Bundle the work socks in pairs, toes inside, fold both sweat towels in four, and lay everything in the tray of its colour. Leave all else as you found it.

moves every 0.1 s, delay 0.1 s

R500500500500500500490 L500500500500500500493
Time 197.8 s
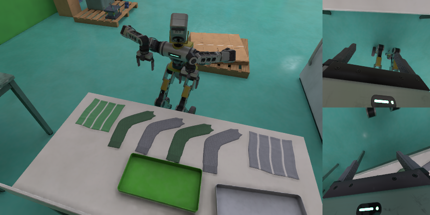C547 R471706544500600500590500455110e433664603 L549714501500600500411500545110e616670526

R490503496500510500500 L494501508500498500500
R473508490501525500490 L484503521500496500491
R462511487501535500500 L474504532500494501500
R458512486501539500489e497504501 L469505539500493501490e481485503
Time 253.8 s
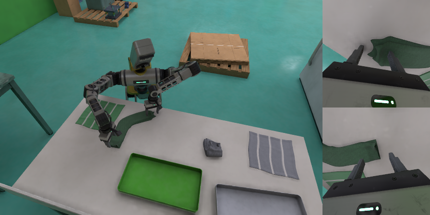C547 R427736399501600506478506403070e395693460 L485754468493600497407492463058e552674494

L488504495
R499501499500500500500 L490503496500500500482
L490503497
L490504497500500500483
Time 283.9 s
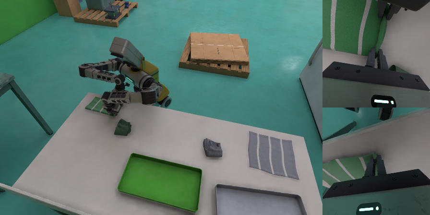C547 R425753488491598480595503469008e362700525 L418753467502598522595505470009e484680436

R499502500501500500500
hold
hold
R494492502 L493491502499500499500
R486480505 L486479504
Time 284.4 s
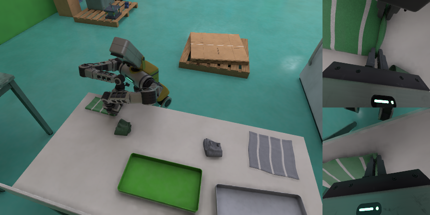C547 R425753488491598481595503469008e362700525 L418753467502598522595505470009e484680436

R479471508500500499500 L478471507
R474468509 L473468509
R468471511 L467470511500501499500
R464475513500500500500 L463475512
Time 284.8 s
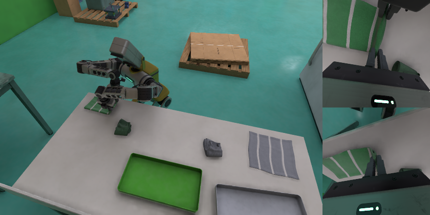C547 R416742491492598481595502469007e356697534 L409742469503598521595504470008e477676441

R460482514 L459483513500500499500
R458489515500500499500 L457489514
R457497515 L456497515
R457503515 L456504514
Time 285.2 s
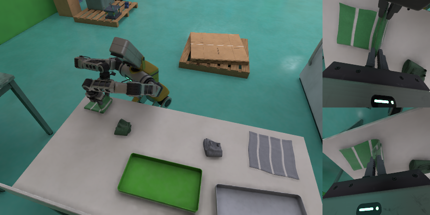C547 R399733497493598480595501469007e347698549 L392733475505598521595502470008e460675448

R459512515 L457512513499500500500
R461519514500500500500e488520539 L460518512
R465525513e492519536 L464525511
R471528511 L470529509500500500500
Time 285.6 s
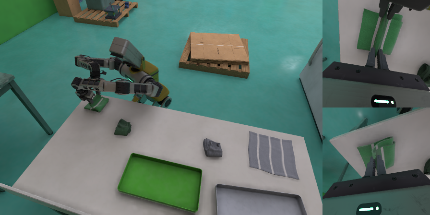C547 R380738503494598480595500469007e340707566 L373738481506598520595501469008e441682458

R479527508500500499500 L477527506
R486523505500500499518 L485521503499500500517
R493512502 L492511501
R498503500500500500525 L498503500500499501539
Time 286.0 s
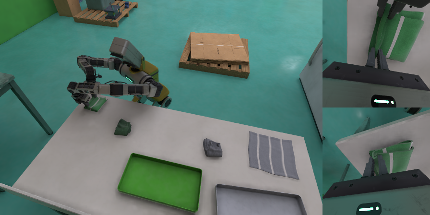C547 R370749506495598480595499469025e338714577 L363749484507598520595500469011e431692465

R500499500 L500499500
R501498499 L500498500500500500500
hold
hold
